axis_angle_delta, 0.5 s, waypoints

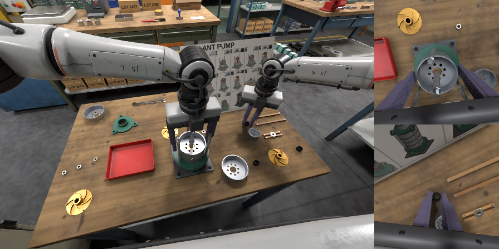R 519 -325 18, 0 0 -100, -46 -89 0, 19. L 390 -53 101, 0 0 -100, 10 -100 0, 100. Base. Head -7 50. Camera 146 -9 495, 63 -8 -77, -12 -99 0

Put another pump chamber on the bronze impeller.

right position: 0.1 0.2 6.3; gripper: 1.8
left position: 0.0 0.0 7.3; rotation: 0.68 0.69 0.26 0.1
base: 0.0 0.0 0.0
